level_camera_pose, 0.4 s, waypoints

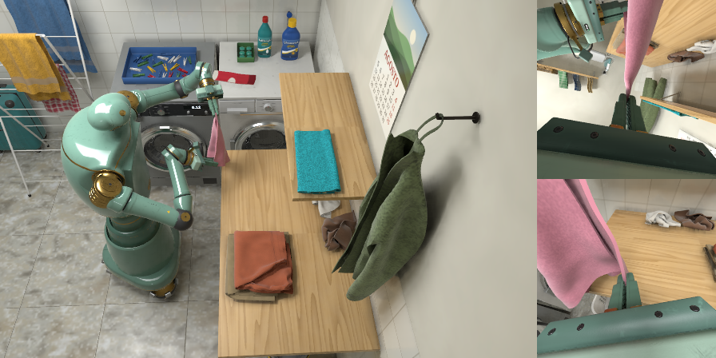R -199 1444 1181, 82 53 22, 37 -21 -91, 3. L -190 1225 1279, 30 38 -88, 95 0 32, 4. Base. Camera 2450, 3 80 60, 100 -3 0
R450861545582553522537479409003 L453806570530538412595500532004 B500500500

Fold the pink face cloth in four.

R452860544578556527546478414000 L453806569529538412595500532000 B499500500
